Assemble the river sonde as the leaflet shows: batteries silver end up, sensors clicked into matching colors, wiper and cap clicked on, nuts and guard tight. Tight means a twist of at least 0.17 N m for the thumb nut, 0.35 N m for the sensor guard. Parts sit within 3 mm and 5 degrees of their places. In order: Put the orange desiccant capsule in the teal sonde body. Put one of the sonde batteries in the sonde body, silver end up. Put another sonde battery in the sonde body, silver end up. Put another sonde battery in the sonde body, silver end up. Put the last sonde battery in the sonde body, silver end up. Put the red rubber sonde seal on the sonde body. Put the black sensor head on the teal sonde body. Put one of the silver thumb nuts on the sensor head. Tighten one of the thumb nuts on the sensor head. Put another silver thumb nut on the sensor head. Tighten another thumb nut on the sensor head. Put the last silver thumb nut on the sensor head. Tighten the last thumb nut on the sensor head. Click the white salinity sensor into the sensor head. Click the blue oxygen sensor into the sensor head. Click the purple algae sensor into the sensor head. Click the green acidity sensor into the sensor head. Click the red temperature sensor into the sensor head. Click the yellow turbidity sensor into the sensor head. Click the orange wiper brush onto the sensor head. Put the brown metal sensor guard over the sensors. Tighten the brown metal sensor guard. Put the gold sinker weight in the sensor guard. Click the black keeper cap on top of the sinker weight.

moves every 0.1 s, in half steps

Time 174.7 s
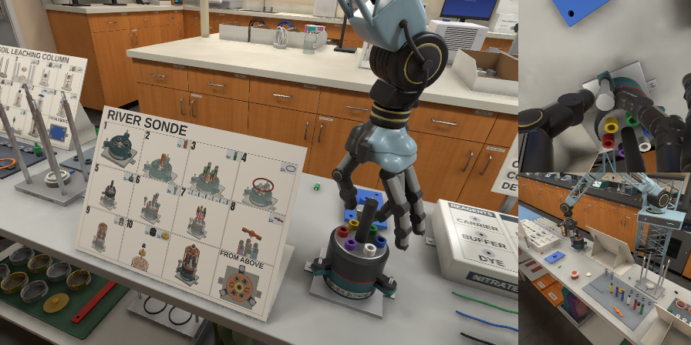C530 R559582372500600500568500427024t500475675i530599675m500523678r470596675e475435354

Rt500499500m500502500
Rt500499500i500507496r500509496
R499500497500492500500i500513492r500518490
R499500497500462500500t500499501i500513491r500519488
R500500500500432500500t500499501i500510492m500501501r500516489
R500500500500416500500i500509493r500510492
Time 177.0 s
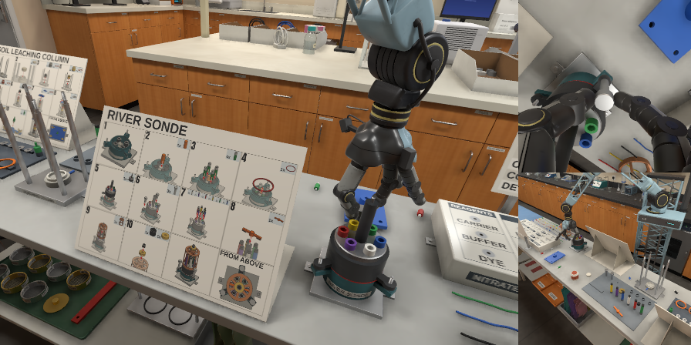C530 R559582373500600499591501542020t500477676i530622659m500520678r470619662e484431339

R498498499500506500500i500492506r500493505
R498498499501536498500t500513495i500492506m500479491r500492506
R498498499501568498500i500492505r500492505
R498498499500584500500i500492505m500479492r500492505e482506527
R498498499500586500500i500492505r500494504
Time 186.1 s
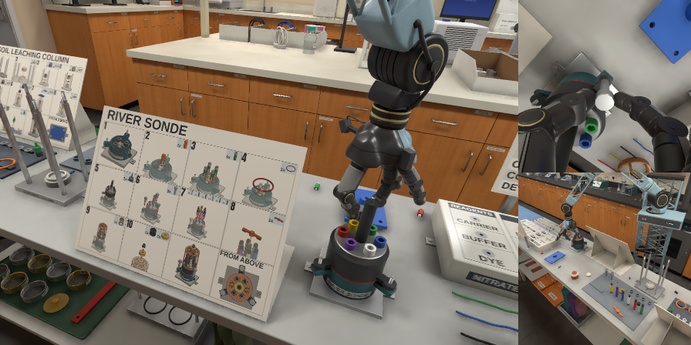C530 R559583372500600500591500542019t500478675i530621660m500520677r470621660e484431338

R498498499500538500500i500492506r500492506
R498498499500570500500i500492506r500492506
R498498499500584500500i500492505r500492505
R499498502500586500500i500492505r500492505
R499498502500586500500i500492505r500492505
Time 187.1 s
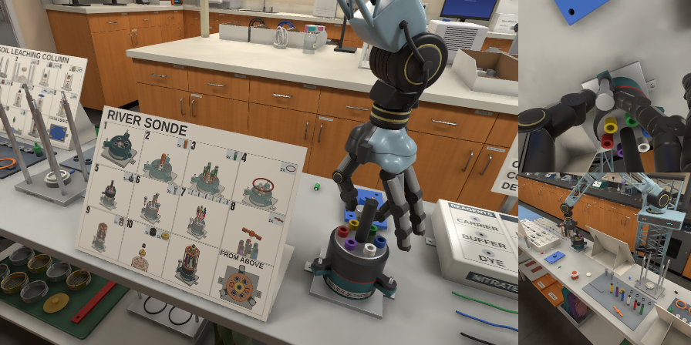C530 R559583372500600500570500428018t500478675i530599675m500520678r470599675e475435354

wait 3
Rm500481493r500498500
Rt500505498m500491497r500499500
Rt500499500m500499500r500501500
Rm500501500
hold
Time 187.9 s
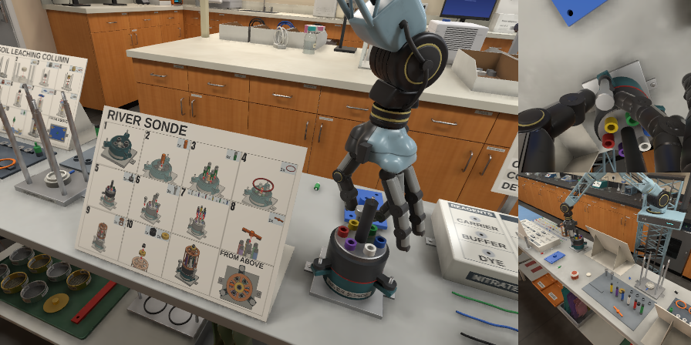C530 R559583372500600499568500427022t500477675i530599675m500522678r470599675e475435354

Rt500499500
Rt500498500m500501500
Rt500497500m500502500
Rm500502499
Ri500503498r500503498
Rt500499500i500514491m500501500r500513492
R498500499500478500500t500499500i500515490r500519487
R498500499500444500500t500499500i500516489r500519487
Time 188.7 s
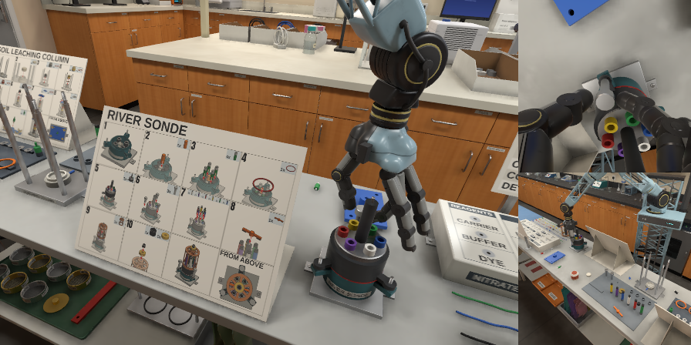C530 R558583372499600499569500428028t500474676i530607670m500525678r470606671e475435353

R500500500500422500500t500499500i500513490m500501500r500513490
R501500498500414500500i500510492r500508494
R500500500502414501500
R500500500502414501500
R500498500500416500500r500501499
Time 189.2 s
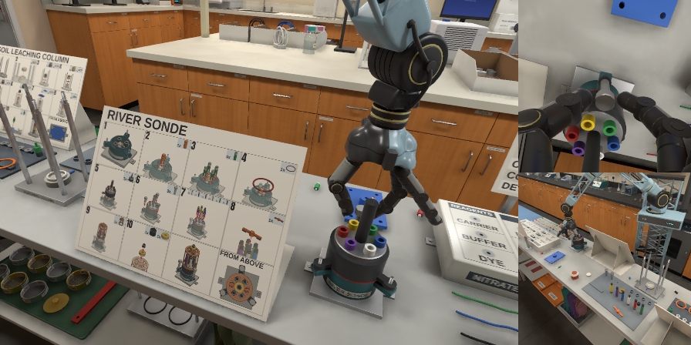C530 R559583372500600500600500499030t500473676i530624658m500526678r470624658e481432344

R500498500500416500500i500501499
R500498500500438500500
R501500498500470500500
hold
hold
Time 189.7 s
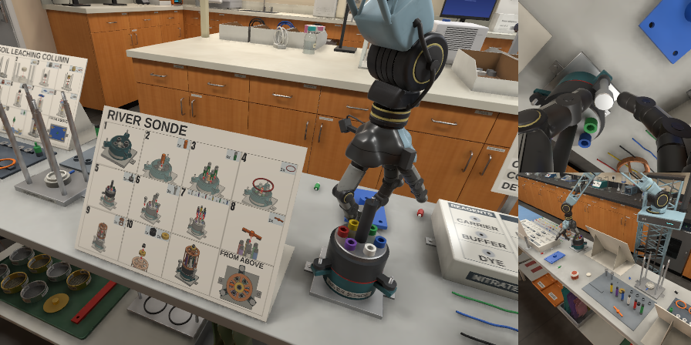C530 R559582373500600499590500543030t500473676i530625657m500526678r470624657e484431339

hold
Rt500503500m500497500
Rt500507500m500493500
Rt500504500m500490500
Rt500501500m500496500
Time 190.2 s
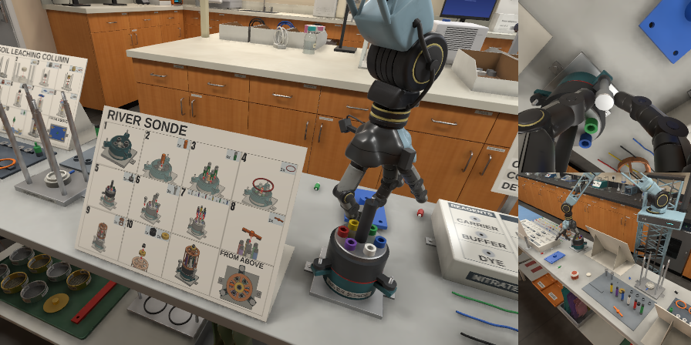C530 R559582373500600499591500542022t500476676i530625657m500521679r470624657e484431339

Rt500503499i500499501m500496498
Rt500508497i500494505m500489495r500494505
Rt500513495i500493506m500482492r500493506
Rt500513495i500492506m500481492r500492506
R498498499500522500500t500513496i500492506r500492506
R498498499500556500500i500492506r500492506
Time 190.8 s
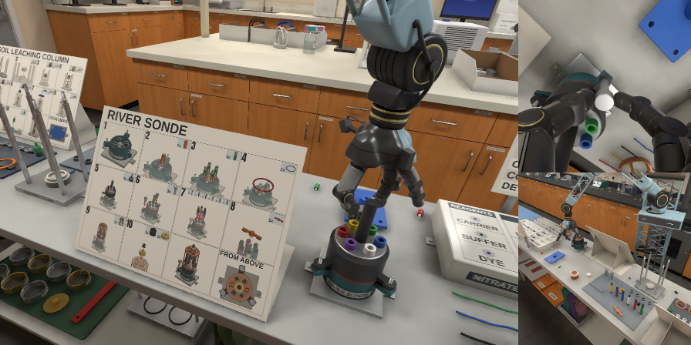C530 R559583373500600499593500537019t500477675i530615664m500520677r470615664e484431340

R500498500500578500500i500492505r500492505
R500498500500586500500i500492505r500492505
R500498500500586500500i500492505r500492505
R500498500500586500500i500492505r500492505
R500498500500586500500i500492504r500492505
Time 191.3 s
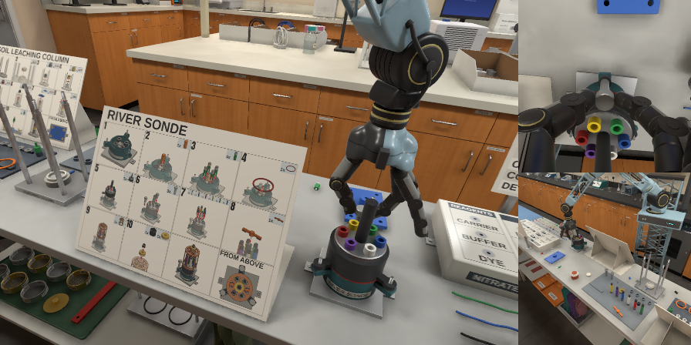C530 R559583372499600500593500463019t500478675i530603672m500520677r470603672e478433349

R500498500500584500500i500493503r500494503
R500498500501562498500i500494503
R500498500498530499500
Rr500498501
hold
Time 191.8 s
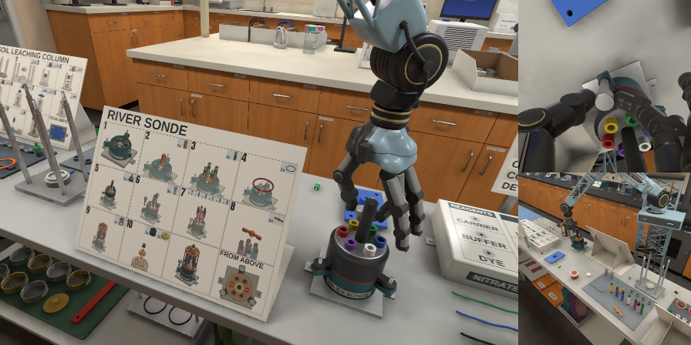C530 R559583372499600499568500426019t500478676i530595676m500520677r470597676e475436354

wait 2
Rt500509497m500486495
Rt500503499m500496499
Rt500499500m500501500
hold
Rt500499500
Rt500499500m500500499
R498500499t500497500m500502500
hold
Rm500502500
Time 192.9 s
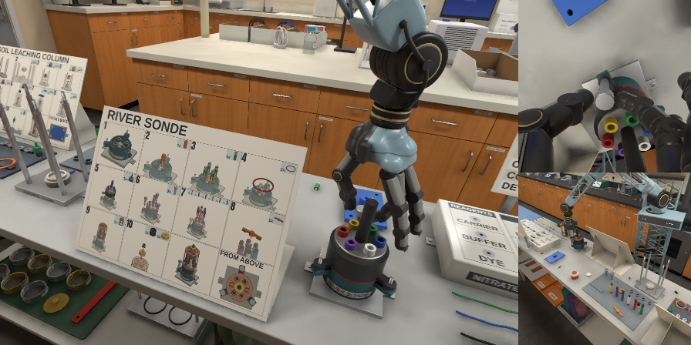C530 R559583372500600499568500427026t500474676i530595677m500524678r470595676e475435354

R500500500i500515492r500514492
R500500500500492500500t500499500i500519489m500501500r500517490
R500500500500462500500i500518489r500516490
R500500500500432500500i500516489r500516489
R500500500502416501500i500512491r500513490
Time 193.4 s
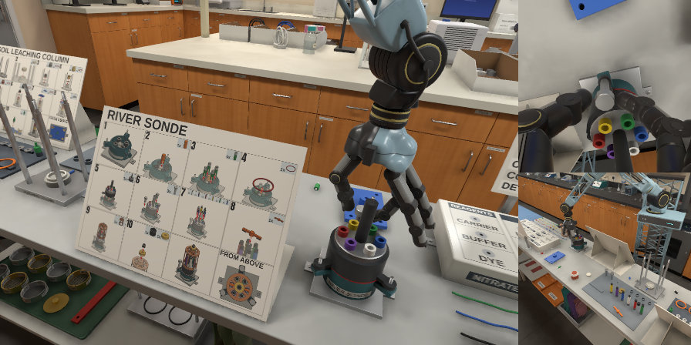C530 R559583372500600499585500447029t500473676i530616664m500525678r470615665e477434351

R498500499502414501500r500509493
R498500499500414500500i500503497r500503497
R498498499500414500500i500502498r500504496
R500498500500416500500r500503497
R501498498500424500500i500504496r500504496
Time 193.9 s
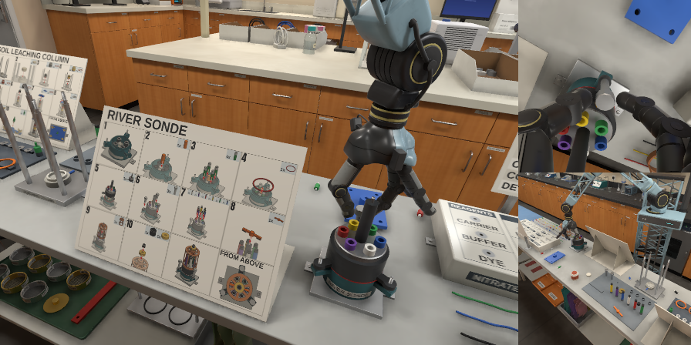C530 R559583373500600499597500523029t500472676i530622660m500525678r470622660e482431342

R500500500500454500500
hold
Rr500503497
R498500499499500502500i500503497
hold
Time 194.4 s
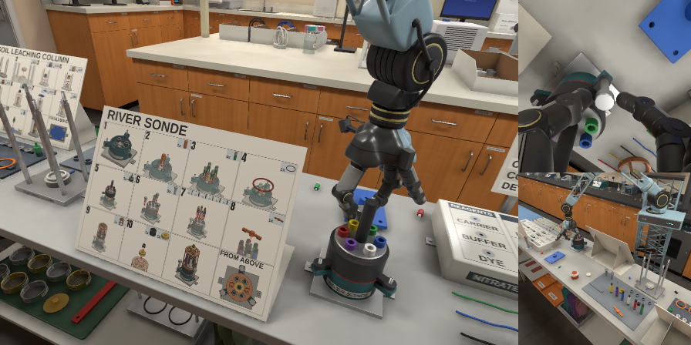C530 R559583373500600499591500542029t500472676i530622660m500525678r470621660e484431339

Ri500504496
Rt500502500i500503497m500499501
Rt500505500m500496501
Rt500505500
Rt500505500m500494500
Rt500505500m500499499
Rt500503499m500494498
Rt500507497i500501499m500486495r500500499
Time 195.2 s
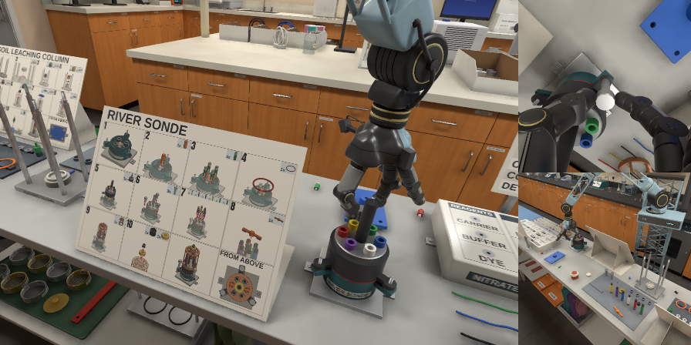C530 R558583372500600499591501542021t500478676i530621661m500522679r470621660e484431339

Rt500512495i500497503m500478492r500496503
R500500500500508500500i500493505m500478491r500494505
R500500500501538498500t500513495i500493506m500478491r500495504
R500500500501570498500i500492506r500496503
R500500500500584500500i500492505r500496502
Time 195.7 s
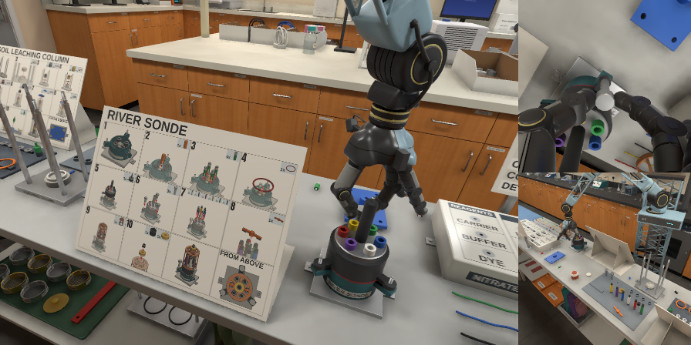C530 R559583372500600500598500518018t500478676i530612667m500520678r470612668e482432342

R500500500500586500500r500497502
R500500500500586500500i500497502r500498501
R498498499500586500500i500495503r500495503
R498498499500584500500
R498500499500576500500i500497501r500496502
